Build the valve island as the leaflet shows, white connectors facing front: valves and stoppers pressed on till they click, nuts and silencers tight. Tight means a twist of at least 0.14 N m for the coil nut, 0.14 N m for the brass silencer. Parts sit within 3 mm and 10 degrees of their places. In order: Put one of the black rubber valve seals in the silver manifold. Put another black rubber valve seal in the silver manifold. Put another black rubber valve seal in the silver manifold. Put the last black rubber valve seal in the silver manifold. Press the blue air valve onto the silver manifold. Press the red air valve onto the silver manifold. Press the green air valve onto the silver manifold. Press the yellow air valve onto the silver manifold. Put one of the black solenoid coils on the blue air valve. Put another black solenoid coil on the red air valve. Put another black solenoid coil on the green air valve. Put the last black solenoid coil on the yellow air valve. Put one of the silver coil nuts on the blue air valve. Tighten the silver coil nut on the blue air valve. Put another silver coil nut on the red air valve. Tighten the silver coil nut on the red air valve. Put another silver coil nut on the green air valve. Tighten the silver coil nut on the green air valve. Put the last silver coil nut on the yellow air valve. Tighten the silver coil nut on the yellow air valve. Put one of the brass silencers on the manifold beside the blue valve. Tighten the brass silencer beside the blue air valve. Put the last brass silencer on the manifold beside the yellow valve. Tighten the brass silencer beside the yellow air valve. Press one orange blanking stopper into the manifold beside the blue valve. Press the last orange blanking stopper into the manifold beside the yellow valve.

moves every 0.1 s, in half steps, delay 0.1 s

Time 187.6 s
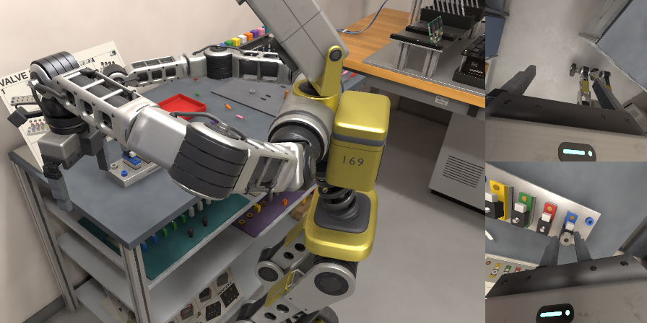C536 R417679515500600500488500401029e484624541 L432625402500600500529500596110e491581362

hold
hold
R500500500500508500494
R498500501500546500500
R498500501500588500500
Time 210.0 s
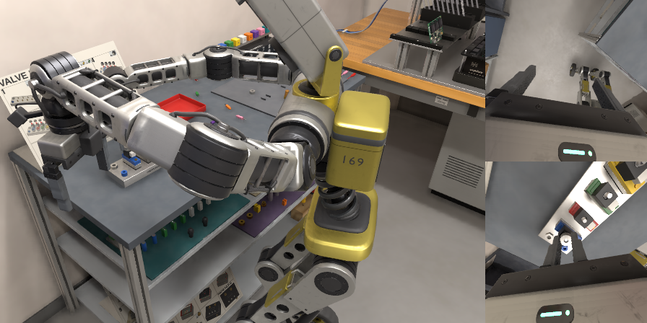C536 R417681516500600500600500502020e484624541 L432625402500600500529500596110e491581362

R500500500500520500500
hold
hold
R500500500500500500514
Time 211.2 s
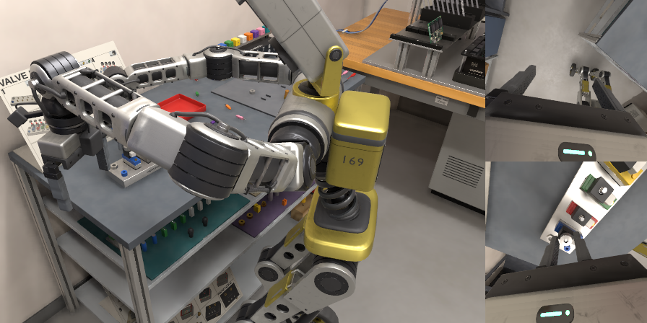C536 R417681516500600500596500527029e484624541 L432625402500600500529500596110e491581362

R500500500500398500500
R500500500500398500500
R500500500500396500500
R500500500500404500500
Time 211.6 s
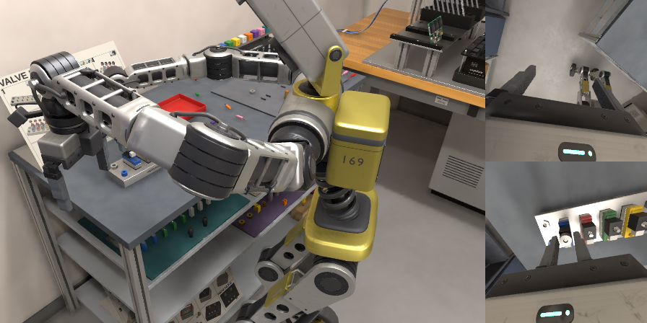C536 R417681516500600500549500587029e484624541 L432625402500600500529500596110e491581362

R500500500500442500500
R500500500500480500486
hold
hold
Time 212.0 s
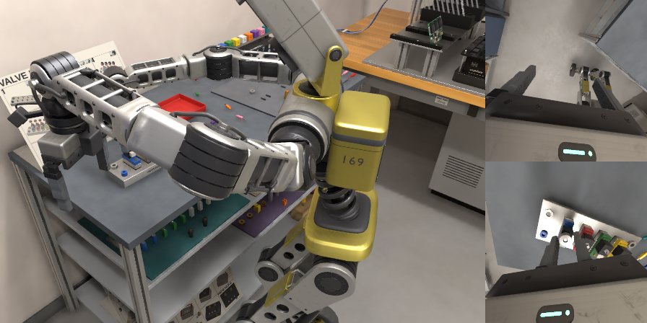C536 R417681516500600500514500599020e484624541 L432625402500600500529500596110e491581362

hold
hold
R500500500500500500494
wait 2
R500500500500544500500
R500500500500588500500
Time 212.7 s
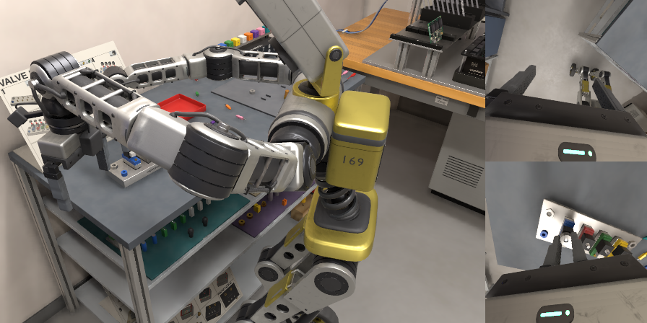C536 R417681516500600500519500598020e484624541 L432625402500600500529500596110e491581362

R500500500500602500500
R501500502500602500500
R501500502500602500500
R501500502500596500500
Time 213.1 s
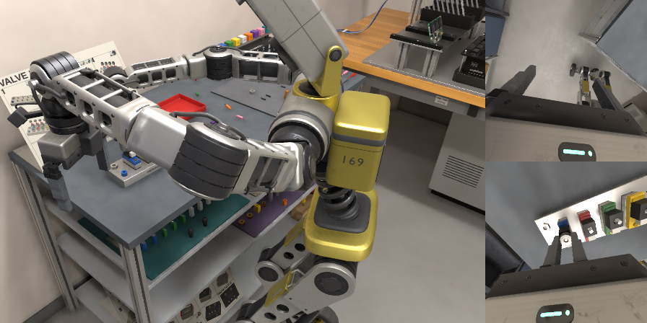C536 R417681516500600500587500549020e484624541 L432625402500600500529500596110e491581362

R501500502500560500500
hold
hold
hold
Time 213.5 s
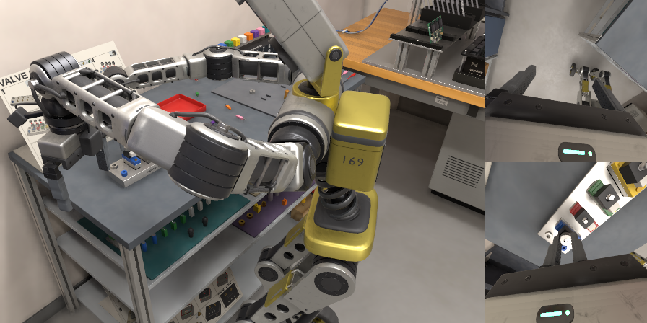C536 R417681516500600500597500525020e484624541 L432625402500600500529500596110e491581362

R501500502500544500500
R501500502500586500500
R501500502500600500500
R501500502500602500500
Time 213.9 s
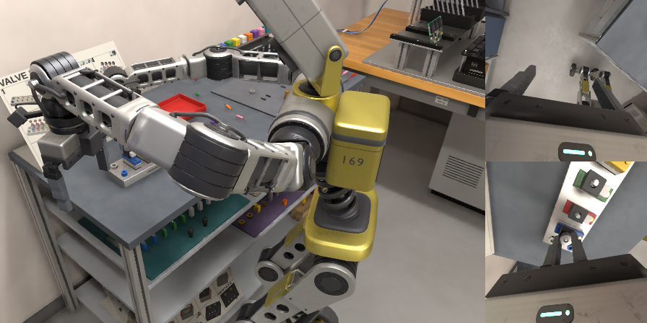C536 R417681515500600500599500483020e484624541 L432625402500600500529500596110e491581362

R503500501500604500500
R503500501500598500500
R503500501499560498500
R500500500499522498500
